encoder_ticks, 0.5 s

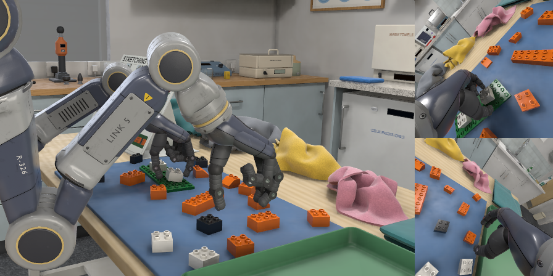R joints -14 20 35 124 -3 -104 -16, 431 -279 98, 0 0 -100, 99 -14 0, 52, tips 15 13 124, 24 80 125, 6 80 125, -10 40 66, -21 40 60. L joints -3 19 -17 105 1 -86 7, 491 73 37, 1 0 -100, -97 24 -1, 29, tips 15 -17 124, 15 -77 125, 6 -44 74, -10 -40 66, -21 -39 60. Torso joints 534. Base. Camera 44 -829 338, 50 84 -22, 86 -51 2
1883,2275,2443,3455,2019,869,1867,52,15,13,124,24,80,125,6,80,125,-10,40,66,-21,40,60,2011,2265,1854,3241,2060,1073,2131,29,15,-17,124,15,-77,125,6,-44,74,-10,-40,66,-21,-39,60,534,0,0,2048

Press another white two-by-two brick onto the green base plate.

1883,2275,2443,3454,2019,869,1867,52,15,13,124,24,80,125,6,79,125,-10,40,66,-21,39,60,1997,2335,1857,3183,2079,991,2143,29,15,-17,124,15,-77,125,6,-44,74,-10,-41,66,-21,-39,59,534,0,0,2048
